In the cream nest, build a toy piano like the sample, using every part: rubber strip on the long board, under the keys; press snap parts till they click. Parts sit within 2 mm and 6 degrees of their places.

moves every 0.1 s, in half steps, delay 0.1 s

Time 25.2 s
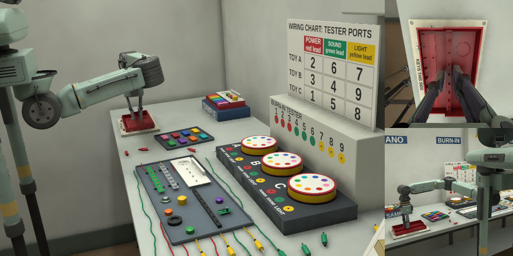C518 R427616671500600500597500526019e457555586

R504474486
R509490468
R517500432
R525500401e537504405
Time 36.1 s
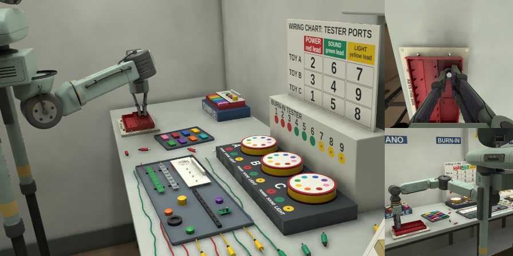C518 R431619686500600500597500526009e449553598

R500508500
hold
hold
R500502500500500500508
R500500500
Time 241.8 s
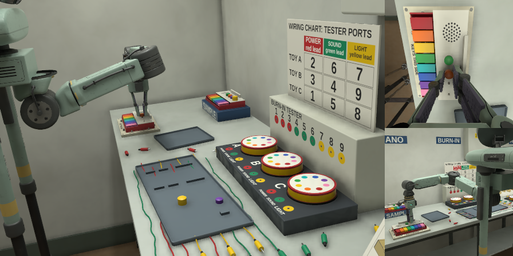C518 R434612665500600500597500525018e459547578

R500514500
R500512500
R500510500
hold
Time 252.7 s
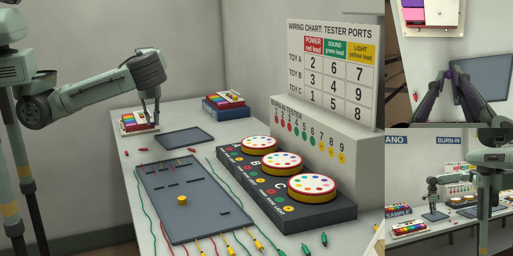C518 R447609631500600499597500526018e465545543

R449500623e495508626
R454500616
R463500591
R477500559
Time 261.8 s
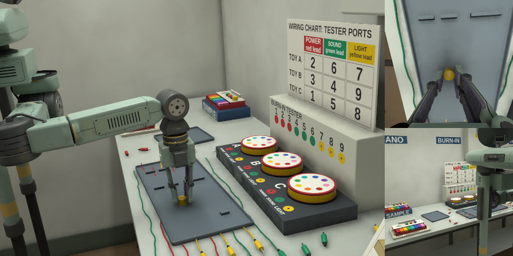C518 R484621486500600500596500526022e398566457

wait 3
R500482500
R500466500
R500454500
R500456500
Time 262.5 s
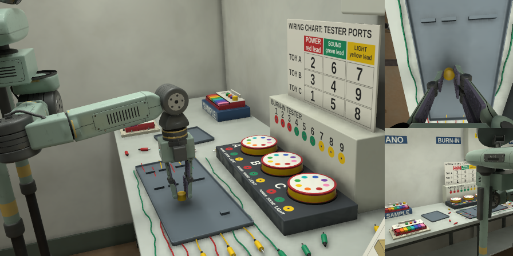C518 R484614486500600500596500526022e398563457

R500470500
R500488500
hold
hold
hold
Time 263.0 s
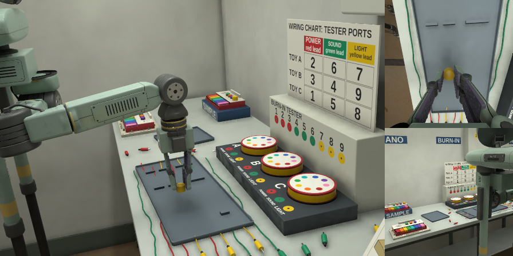C518 R484612486500600500596500526022e398561458

R498488506
R495478518
R487478549
R479488578
R470494605
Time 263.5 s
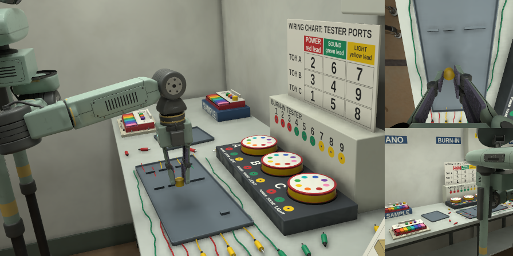C518 R481608495500600500596500526022e399559458

R467498622
R465500628
R464500633
R464500630
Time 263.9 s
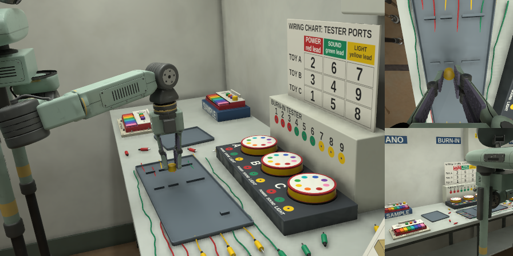C518 R474608521500600499596500526022e407556461

R464500630
R464500630
R464500633
R464500630
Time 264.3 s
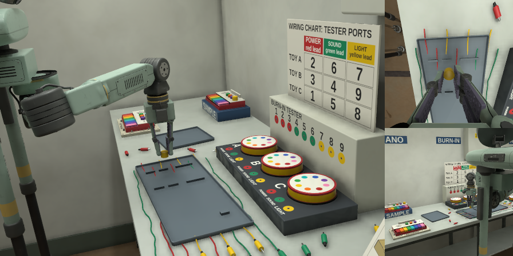C518 R466608548500600499596500526022e423551469

R464500630
R464500630e594482582
R464500633
R465500631
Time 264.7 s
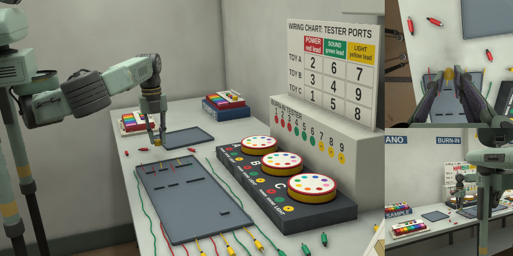C518 R459608571500600499596500526022e442546486

R465500631
R465500628
R465498631
R465500631
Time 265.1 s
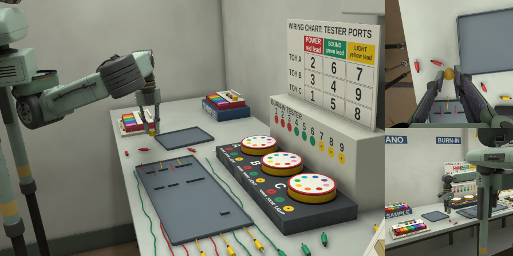C518 R451608601500600499596500526022e457542512

R464500633
R464500633
R467498629
R469498626
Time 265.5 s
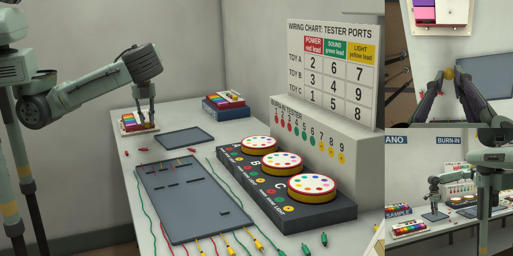C518 R444608625500600499596501526022e463540541

R471500615
R477500593
R486502560
R496506528
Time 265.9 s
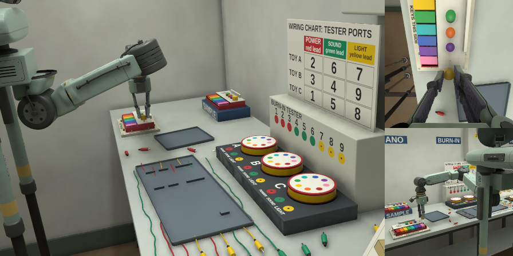C518 R438608648500600499596500526022e462540561

R499510512
hold
hold
R501500498
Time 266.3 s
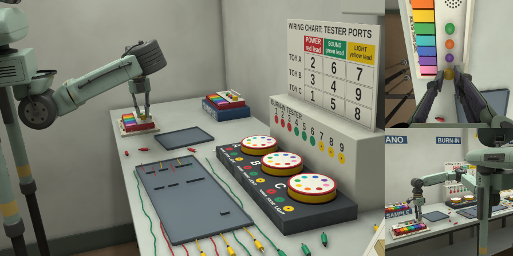C518 R438609649500600500596500526022e462541562

hold
hold
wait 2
R500504500
R502506501500502500500
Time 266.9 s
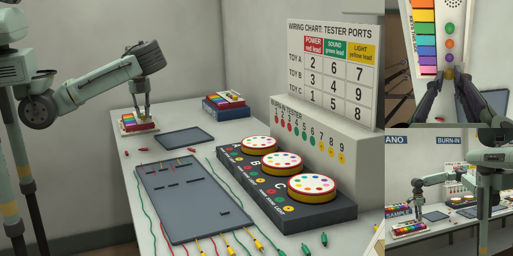C518 R438610649500600500596500526022e462541562

R501508503
R499508502
R500510500
R500512500
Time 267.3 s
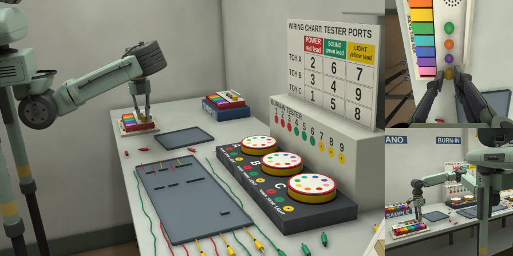C518 R438611649500600500597500526022e462542562

R500512500
R500510500
R500510500
hold
R500506500
R500502500
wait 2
R500502500500500500514
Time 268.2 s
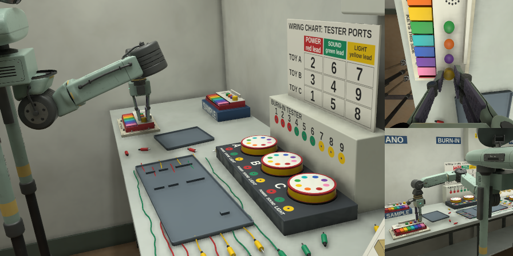C518 R438612649500600500597500526022e463542562

R500502500500500500507
hold
hold
hold
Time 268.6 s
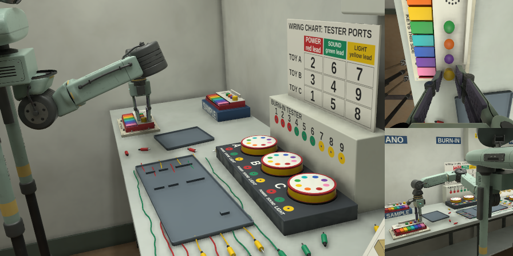C518 R438612649500600500597500526029e463542562

hold
R500488500
R499472502500500500540
R495450511500500500540
R487432527500500500540e492494526
R474422557500500500540e485504562
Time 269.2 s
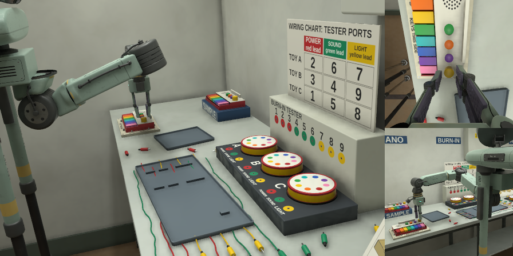C518 R437603651500600500597500526042e461540564

R461422587500500500540e469496593
R453428606498500499540
R451436606500500500540
R459460586500500500532
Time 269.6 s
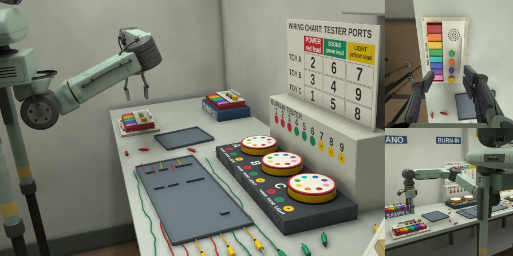C518 R428588671500600500597501526077e453538585

R474486557
R487504530
R497510512
R501510503
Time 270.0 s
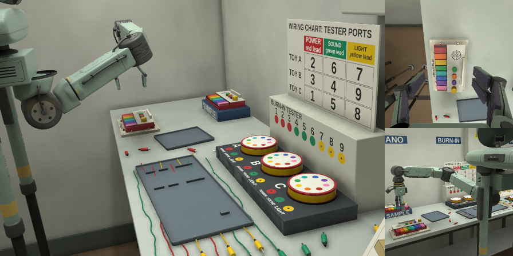C518 R424586679500600499597500526100e448538593

hold
hold
hold
hold
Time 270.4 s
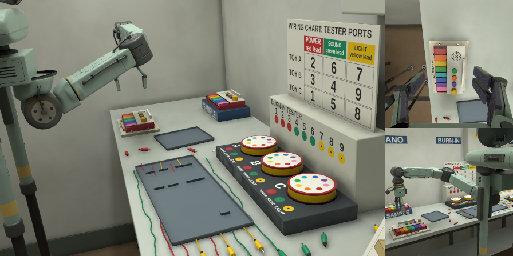C518 R424587679500600500597500526100e448538593

hold
hold
hold
hold
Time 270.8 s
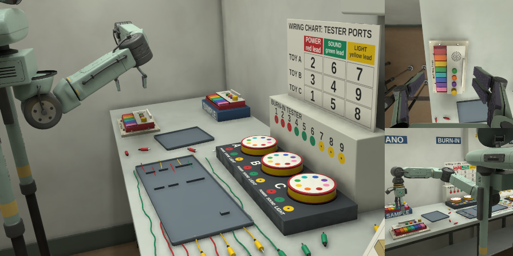C518 R424587679500600500597500526100e448538592

hold
hold
hold
hold
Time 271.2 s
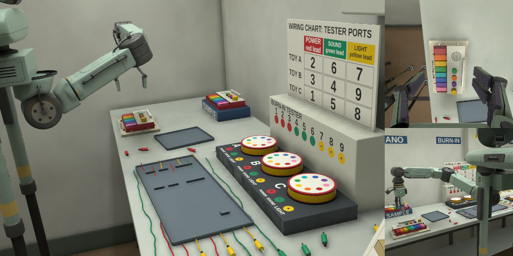C518 R424587679500600500597500526100e448538592

done
